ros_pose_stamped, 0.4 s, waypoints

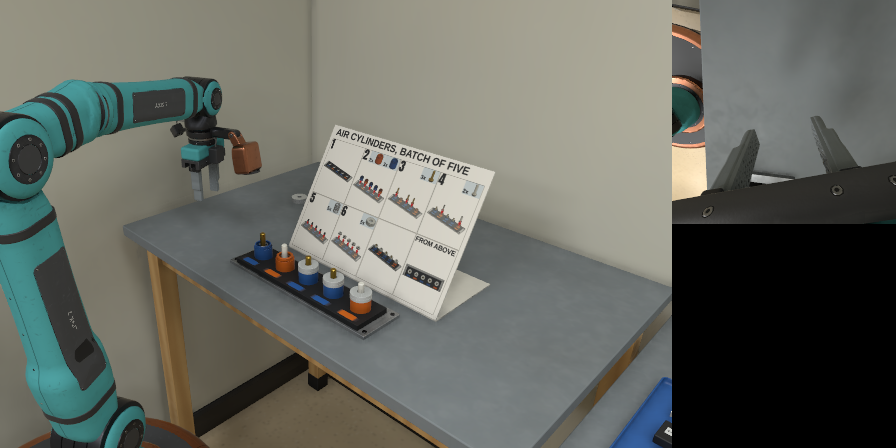R 369 351 111, 0 0 -100, 71 71 0, 56. Base. Camera 127 -983 664, 36 83 -43, 92 -39 1
pose: {position: {x: 0.3693, y: 0.3510, z: 0.1108}, orientation: {x: -0.383, y: -0.924, z: -0.001, w: 0.002}}
gripper: {position: 0.0560}
base: {forward: 0.0000, left: 0.0000, turn_left: 0.000}

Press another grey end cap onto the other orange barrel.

pose: {position: {x: 0.3696, y: 0.3506, z: 0.1108}, orientation: {x: -0.383, y: -0.924, z: -0.001, w: 0.002}}
base: {forward: -0.0280, left: 0.0698, turn_left: 0.001}
